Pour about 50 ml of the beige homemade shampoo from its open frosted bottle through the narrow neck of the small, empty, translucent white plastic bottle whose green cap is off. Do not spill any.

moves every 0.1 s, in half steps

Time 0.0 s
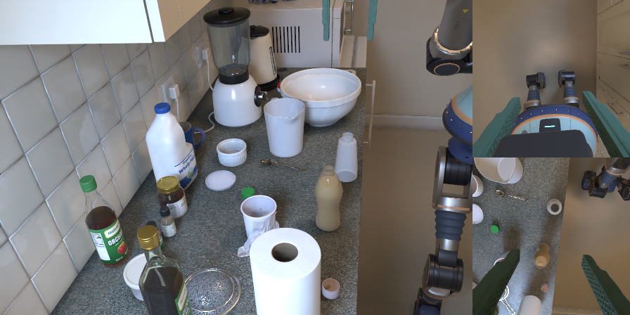C533 R553579481499600500597501475080e616552486 L661589443499600500403499525080e724563447

hold
hold
R497502497504500502500
R493506491507498505500
R490510483512496507500e500520476
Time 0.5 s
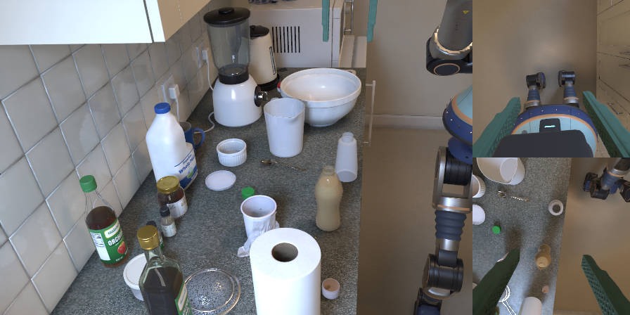C533 R552579480498600502597503476080e616553485 L661589443499600500403499525080e724563447

R488512477516496509500
R486518472519494511500e499536458
R482522466525490513500
R481528459530488515500e499554447
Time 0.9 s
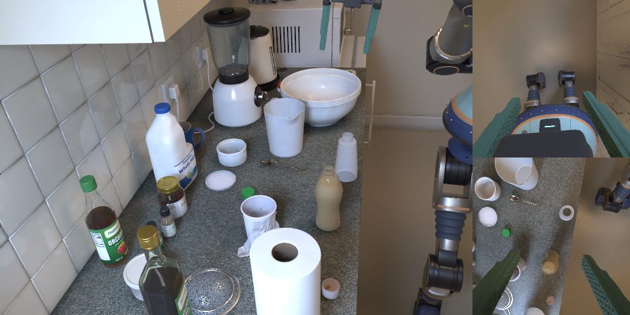C533 R549583474489598517597514482080e616560476 L661589444499600500403499525080e724562447

R481534453532486516500e500568444
R484542447535482515500e502576444
R484548441539478515500
R488556438541476516500e505586452
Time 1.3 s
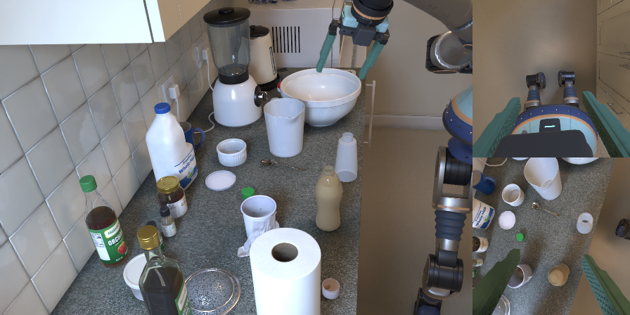C533 R546592462474588540596528501080e616576465 L661589443499600500403499525080e724563447

R490566437542474514500
R494576434544472510500e510598463
R499580436543472507500e508600471
R504590441543470506500
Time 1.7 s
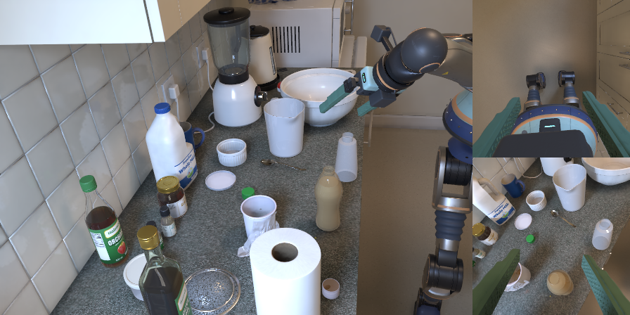C533 R544608448457568559590531530080e618597456 L661589443499600500403499525080e724562447

R510592448542472503500e516592487
R514594454539472501500
R516598459538474499500e515584500
R517590466534476497500
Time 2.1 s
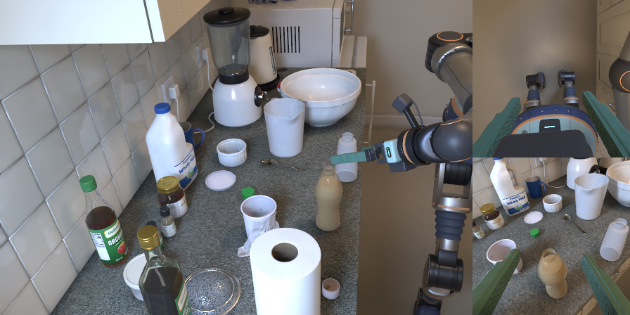C533 R547628438443548566581519556080e621616455 L661590443499600500403499525080e724563446

R516584474530478496500e512566507
R516570483523482497500
R514558488519486497500
R511546490514488497500
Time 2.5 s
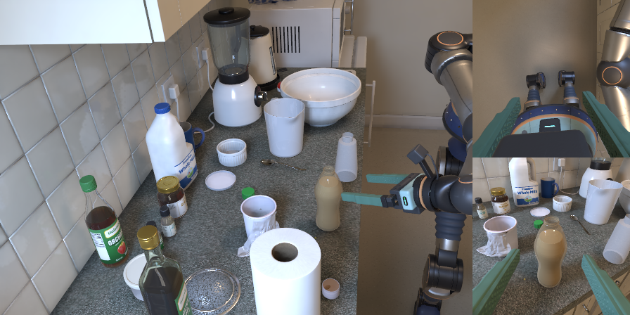C533 R551644434434536566572504569080e624628456 L661589443499600500403499525080e724563447

R507528494510494498500
R504512500
hold
hold
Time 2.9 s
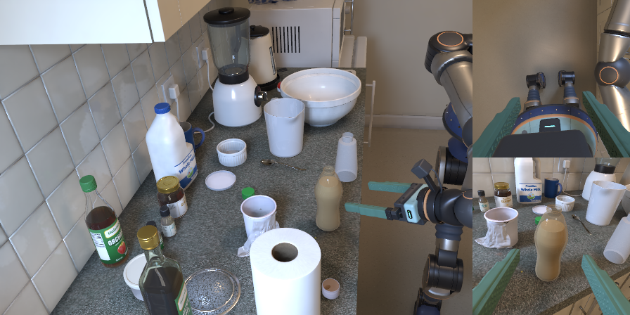C533 R552648433433534566570500571080e625630457 L661589443499600500403499525080e724563447

R497500501
R489504510e502518505
R477510523
R463516536
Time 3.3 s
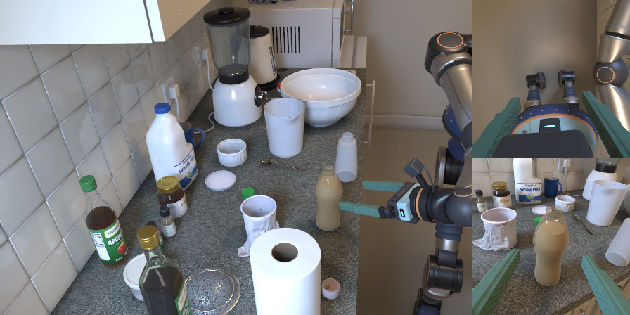C533 R548650436433534566570501571080e625634457 L661589443499600500403499525080e724563447

R450518546
R448520549
R453518547
R462516538
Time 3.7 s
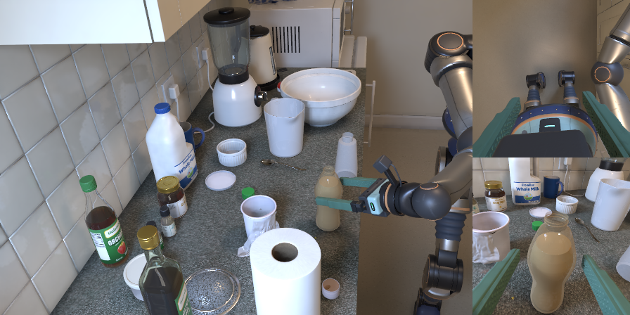C533 R537654447433535566570500571080e625640460 L661589443499600500403499525080e724563447

R470514529
R481510520
R489506515
R495502507500498500500
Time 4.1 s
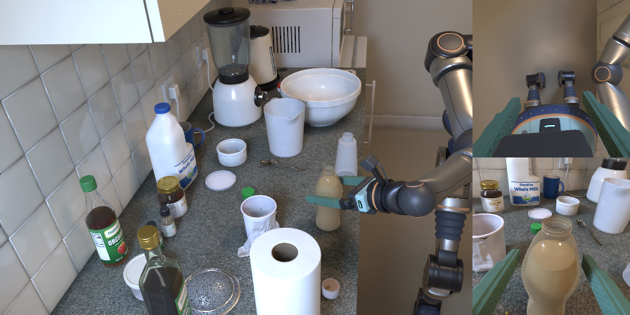C533 R533656451433534566570501571080e624643461 L661589443499600500403499525080e724563447

hold
hold
R500500500500500500460
R500500500500500500460
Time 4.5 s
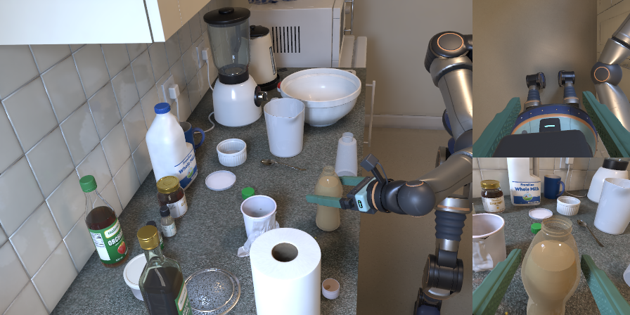C533 R533656451432534565570500572072e624643461 L661589443499600500403499525080e724563447

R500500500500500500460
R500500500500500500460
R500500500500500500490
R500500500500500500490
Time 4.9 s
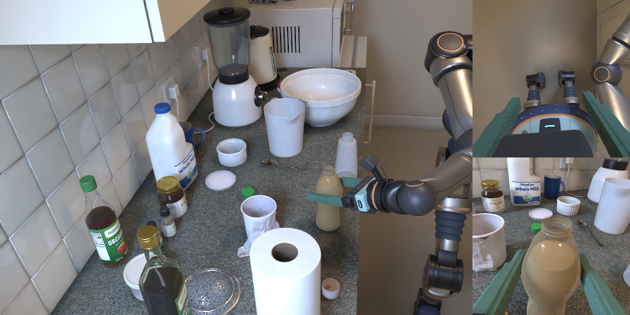C533 R533656451432534565570500572063e624643461 L661589443499600500403499525080e724563447

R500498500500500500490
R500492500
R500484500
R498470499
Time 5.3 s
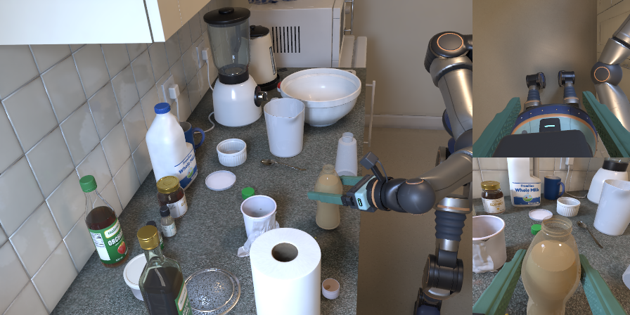C533 R533654451433534565570500572064e624643461 L661589443499600500403499525080e724563447

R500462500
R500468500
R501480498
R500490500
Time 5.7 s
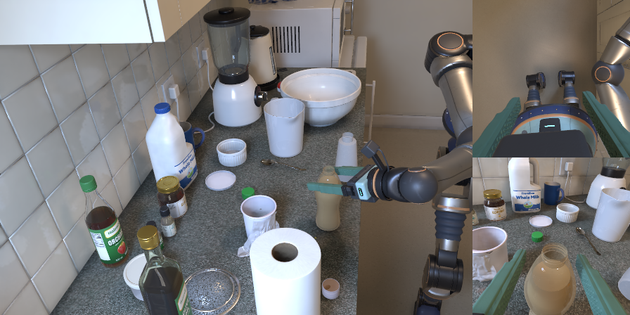C533 R533648451432535565570501572064e624640460 L661589443499600500403499525080e724563447

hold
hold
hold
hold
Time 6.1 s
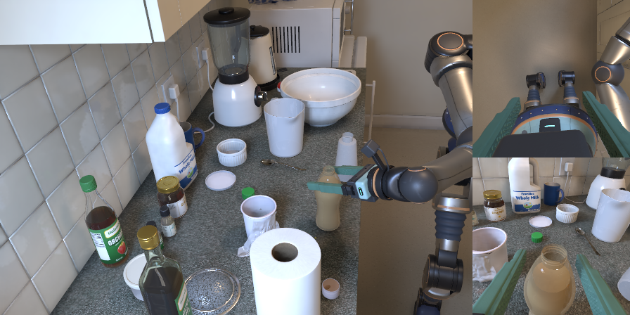C533 R533647451432534565570500572064e624640460 L661589443499600500403499525080e724563447

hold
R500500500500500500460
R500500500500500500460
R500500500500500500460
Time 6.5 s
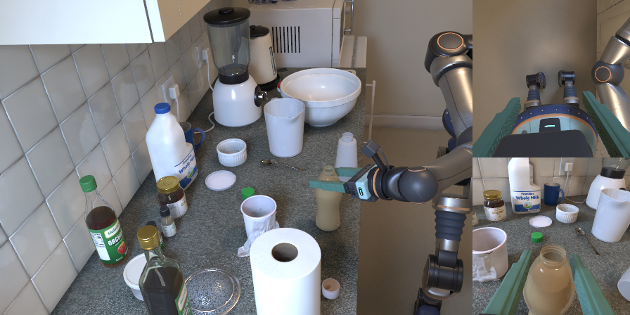C533 R533647451432534565570500572048e624640460 L661589443499600500403499525080e724563447

R500500500500500500532
hold
hold
hold
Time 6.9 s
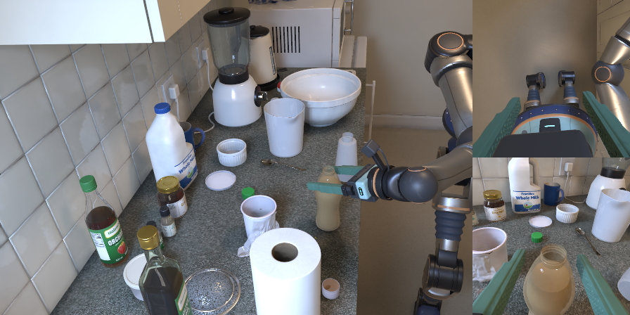C533 R533647451432534565570501572070e624640460 L661589443499600500403499525080e724563447

hold
hold
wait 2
R500506500
R503518499
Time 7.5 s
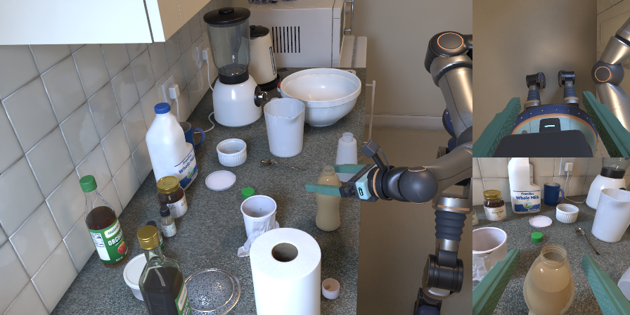C533 R533648451432534565570501572080e624640460 L661589443499600500403499525080e724563447

R503530499
R501536498
R500532500
R500524500
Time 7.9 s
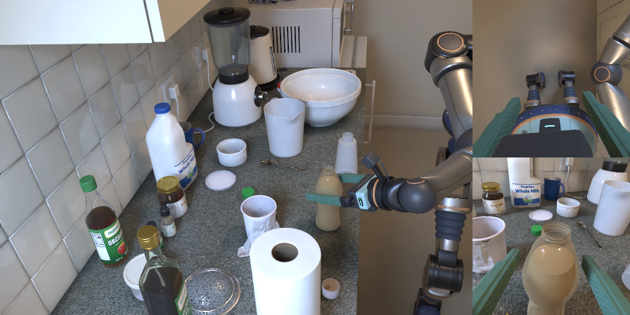C533 R533655451432534565570500572080e624643461 L661589443499600500403499525080e724563447

R500512500
R500506500
hold
hold
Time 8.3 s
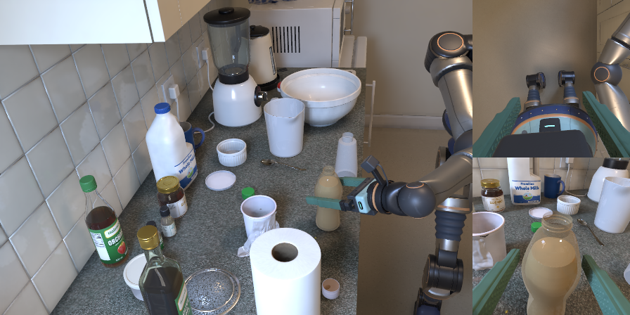C533 R533657451432534565570500572080e624644461 L661589443499600500403499525080e724563447

R500498500500500500460
R500498500500500500460
R500500500500500500460
R501500498500500500460
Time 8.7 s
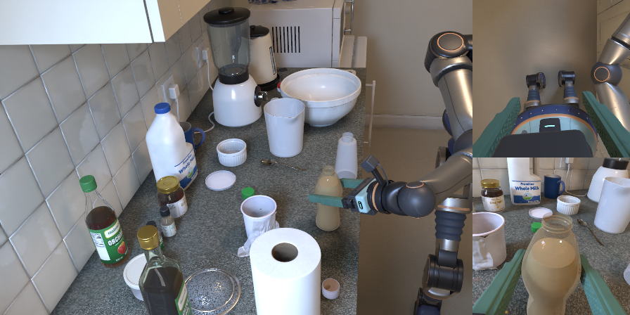C533 R533656451432534565570500572063e624644461 L661589443499600500403499525080e724563447

R501500498500500500490
R500500500500500500490
R500496500500500500490
R500488500
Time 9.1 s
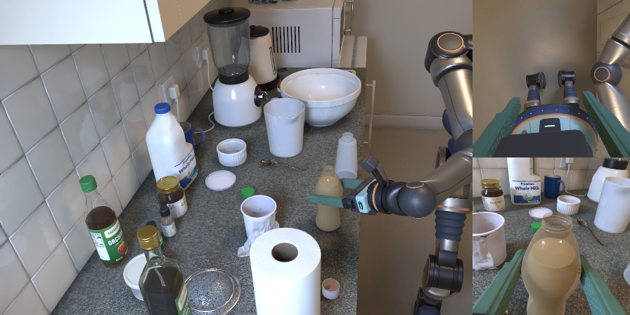C533 R533656451432534565570500572063e624644461 L661589443499600500403499525080e724563447

R500476500
R501464503
R502462501
R503470499
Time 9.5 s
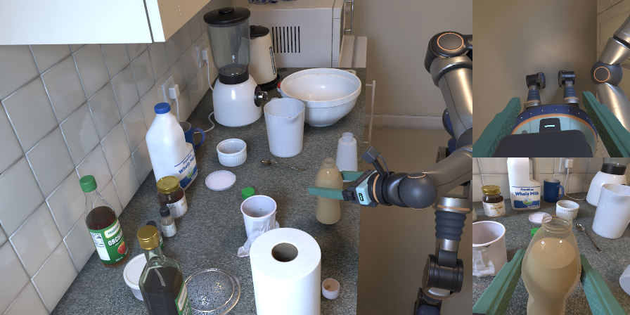C533 R533650451433535565570500572063e625641460 L661589443499600500403499525080e724563447

R501482498
R500490500
hold
hold
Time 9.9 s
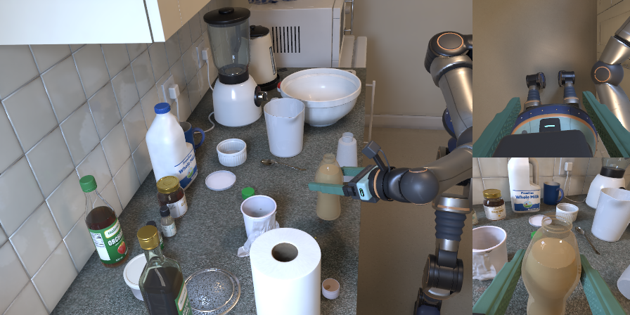C533 R534648451433534565570500572063e625640460 L661589443499600500403499525080e724563447

hold
hold
Re488512508
Re479522513
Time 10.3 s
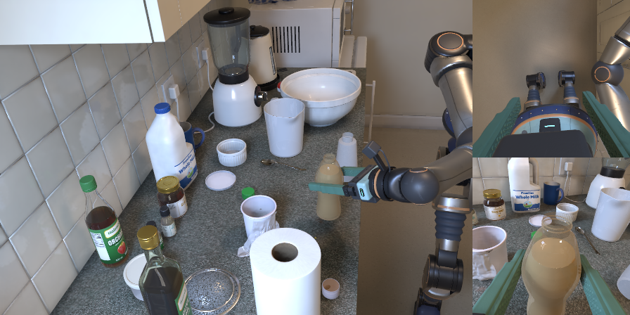C533 R534648451433534565570500572063e624642461 L661589443499600500403499525080e724563447

Re477522514
Re479520513
R501498509498504504500
R500498520495508507500
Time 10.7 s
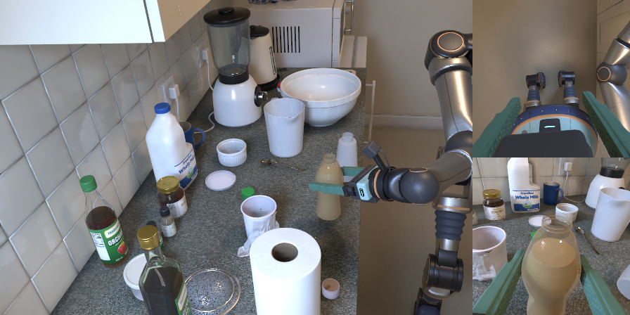C533 R534648451433534566570501571063e620646463 L661590443499600500403499525080e724563446

R496498535492514509500
R494500550487520514500
R494500560486522518500
R496502566485524520500
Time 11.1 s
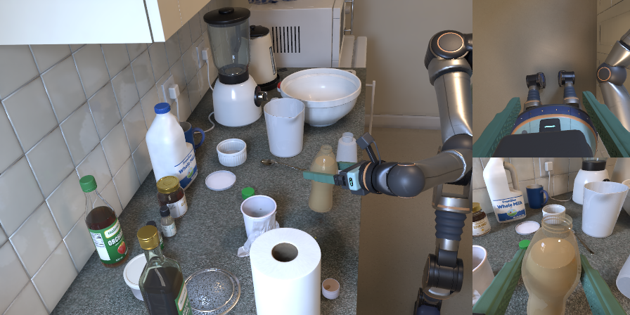C533 R532648461439534571578515560063e619649465 L661589443499600500403499525080e724562447

R497498568487526520500
R495496567489526521500
R494496569489524521500
R495498567489524521500
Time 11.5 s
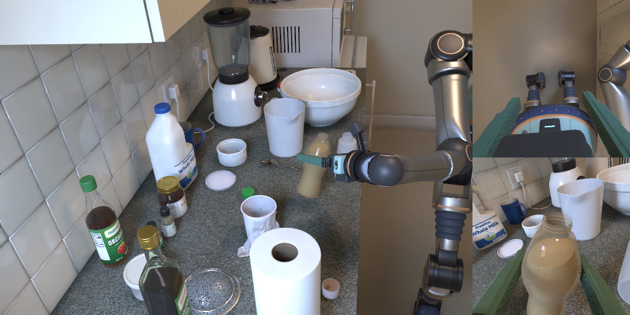C533 R531648476448532579584533543063e617654468 L661589443499600500403499525080e724562447

R498498565490524524500
R500496561491524526500
R504496547490518528500
R508496532491512531500
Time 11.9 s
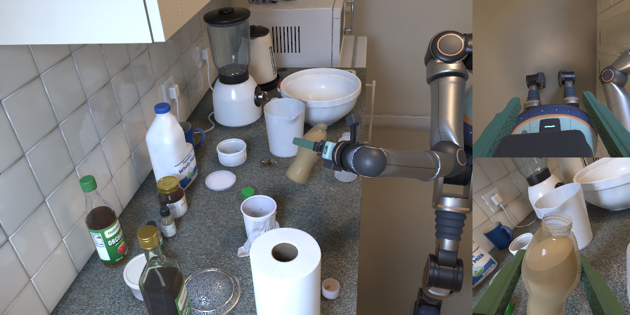C533 R531648489455529584582552525063e614658472 L661589443499600500403499525080e724562447

R514496517491506531500
R518496510492502534500
R519496506492500534500
R518498503491500531500
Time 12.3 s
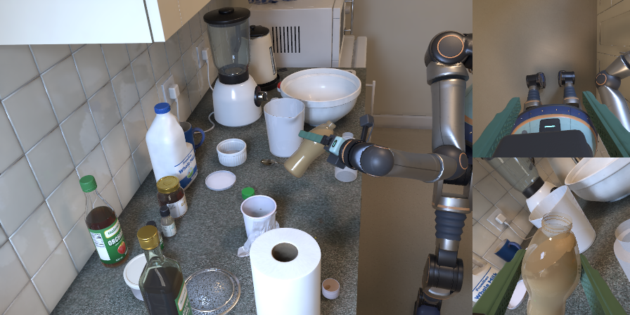C533 R534647492451523584567572519063e619663476 L661589443499600500403499525080e724562447

R514498504493500527500
R512498503495502522500
R510498502495502515500
R506498501496500509500
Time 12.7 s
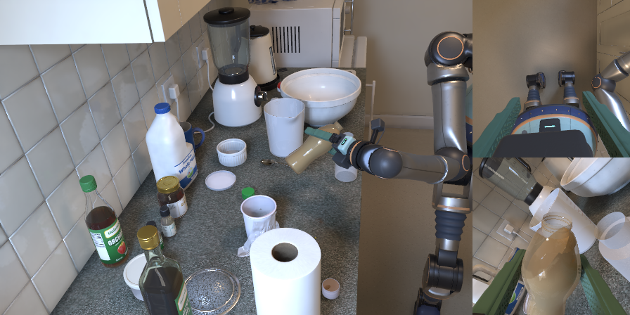C533 R537647493448519583554583515063e621667479 L661589443499600500403499525080e724562447

R503498499498500506500
hold
hold
hold
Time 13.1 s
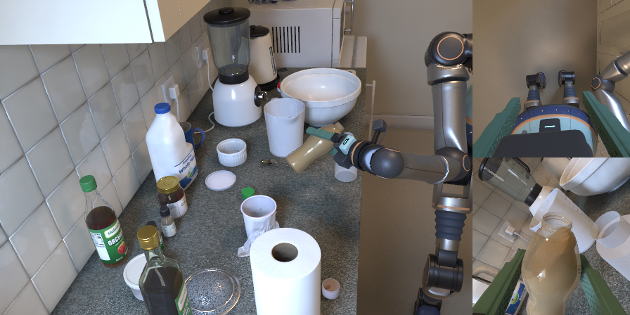C533 R537647493447519583552584514063e622667480 L661589443499600500403499525080e724562447

hold
hold
hold
hold
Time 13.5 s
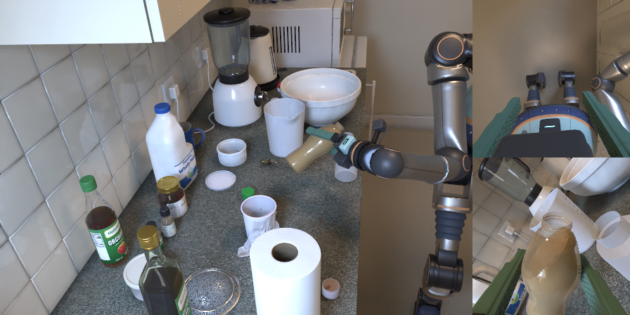C533 R537647493447519583552584514063e622667480 L661589443499600500403499525080e724562447

hold
hold
hold
Re487512514
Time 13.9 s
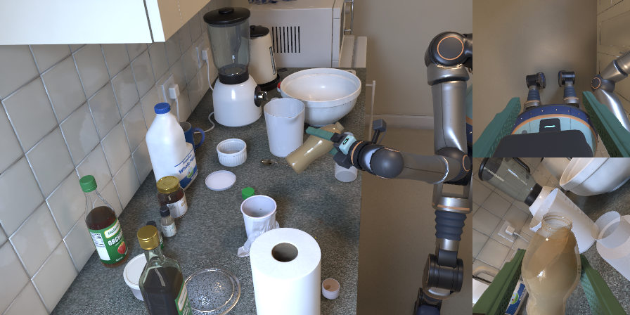C533 R537647493447519583552584514063e622667480 L661589443499600500403499525080e724562447

Re476518525
R504496502499498506500e479520528
R511494505497500512500
R508492506495500515500
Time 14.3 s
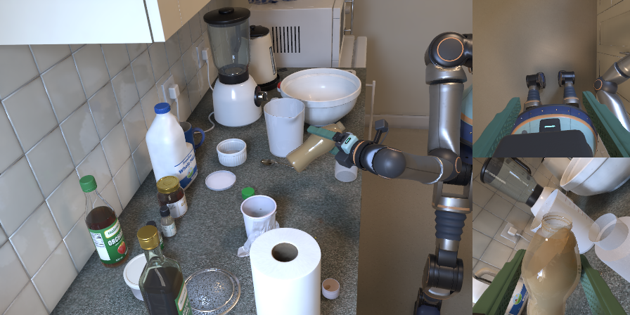C533 R538647493446517582548586514063e619670484 L661589443499600500403499525080e724563447

R504492502495500517500
R500492500497500518500
R498490499498500514500
R498492499498500510500
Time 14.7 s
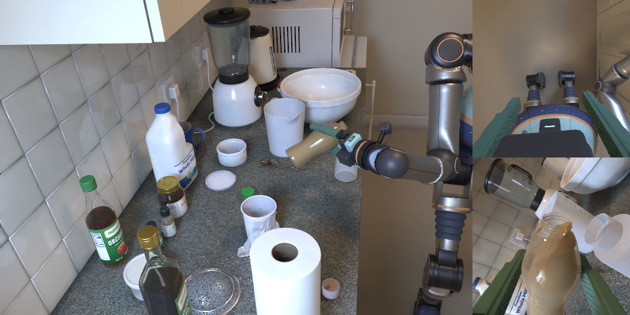C533 R538645493444513582538592511063e619671486 L661589443499600500403499525080e724563447

R498494499497500507500
R498496499497500507500
hold
R498498499500500504500
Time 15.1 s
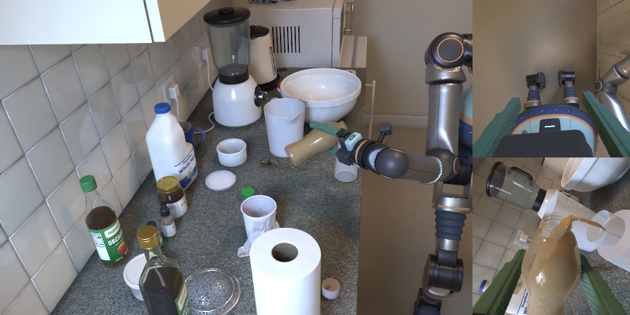C533 R538644493444512582534594510063e618671486 L661589443499600500403499525080e724563447

hold
R498498499498500504500
R498498499498500504500
R498496499498500504500
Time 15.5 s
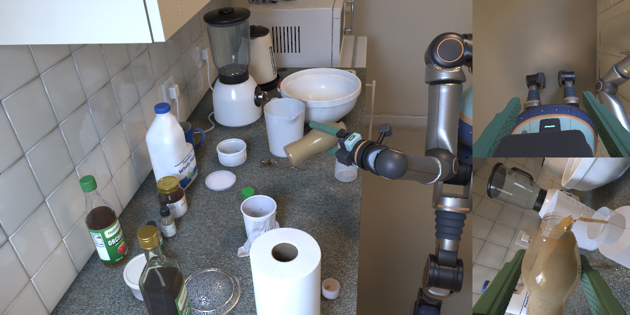C533 R537644493443511582531595509063e618672486 L661589443499600500403499525080e724563447

R500496500498500504500
R500496500498500504500
hold
R501498498501500503500
